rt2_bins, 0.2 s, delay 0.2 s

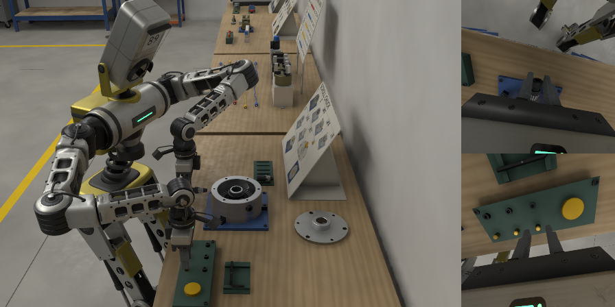R 431 -281 64, 0 0 -100, 44 -90 0, 30. L 268 -20 86, -1 0 -100, -44 90 0, 21. Base. Camera 1008 -1063 912, -43 76 -48, 88 48 -2

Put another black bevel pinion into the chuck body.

0 128 128 128 128 128 128 186 129 128 127 128 128 128 255 128 128 128
